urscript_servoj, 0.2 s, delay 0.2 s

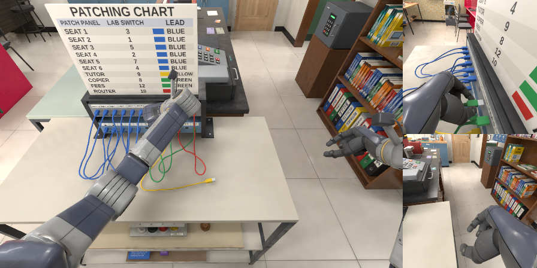R joints 77 35 -41 114 47 -91 34, 457 -368 1061, 28 45 -85, 85 -53 0, 15, tips 15 26 124, 15 68 126, 6 43 74, -10 40 66, -21 39 60. L joints -3 54 -36 56 -22 -98 135, 681 169 993, 63 5 -77, 13 -99 4, 1, tips 12 -35 124, 16 -57 125, 7 -45 63, -10 -43 56, -22 -42 51. Torso joints 632. Base. Head 0 47. Camera 112 -1 1493, 68 0 -73, 0 -100 0
servoj([1.3405, 0.6196, -0.7196, 1.9866, 0.8278, -1.5821, 0.5864]) # right
rq_move(215) # right
set_thumb([0.015, 0.026, 0.124]) # right
set_index([0.015, 0.068, 0.126]) # right
set_middle([0.006, 0.043, 0.074]) # right
set_ring([-0.010, 0.040, 0.066]) # right
set_little([-0.021, 0.039, 0.060]) # right
servoj([-0.0539, 0.9495, -0.6208, 0.9799, -0.3771, -1.7022, 2.3622]) # left
rq_move(253) # left
set_thumb([0.012, -0.035, 0.124]) # left
set_index([0.016, -0.057, 0.125]) # left
set_middle([0.007, -0.045, 0.063]) # left
set_ring([-0.010, -0.043, 0.056]) # left
set_little([-0.022, -0.042, 0.051]) # left
set_torso([0.632])
set_base([0.000, 0.000, 0.0000])
set_head([-0.0006, 0.8204])

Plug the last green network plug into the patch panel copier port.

servoj([1.3386, 0.6206, -0.7202, 1.9843, 0.8268, -1.5809, 0.5872]) # right
rq_move(214) # right
set_thumb([0.015, 0.025, 0.124]) # right
set_middle([0.006, 0.044, 0.074]) # right
set_little([-0.021, 0.039, 0.059]) # right
servoj([-0.0555, 0.9529, -0.6198, 0.9720, -0.3759, -1.6947, 2.3629]) # left
rq_move(255) # left
set_thumb([0.018, -0.064, 0.112]) # left
set_index([0.021, -0.030, 0.112]) # left
set_base([0.000, 0.000, -0.0002])
set_head([-0.0035, 0.8187])
